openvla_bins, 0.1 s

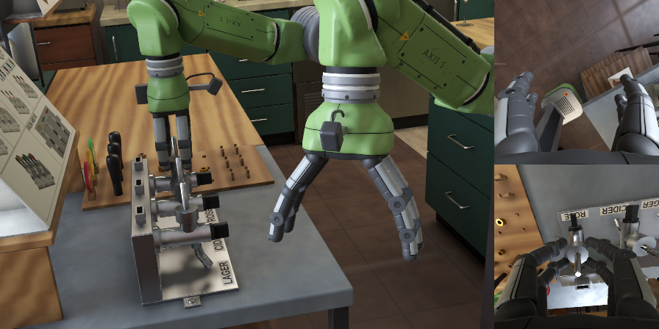R -122 -11 1046, 7 92 38, 6 38 -92, 26, tips 18 -21 147, 18 21 147, -18 21 146, -18 -21 147. L 108 78 667, 0 98 21, -92 -9 38, 126, tips 18 74 147, 18 -74 147, -18 -74 147, -18 74 147. Base. Camera 501, -7 -92 -38

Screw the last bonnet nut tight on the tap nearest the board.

128 128 128 125 91 113 54 128 128 128 128 128 128 128 128 128 128 128 128 128 128 128 128 128 128 255 128 128 128 128 128 128 128 128 128 128 128 128 128 128 128
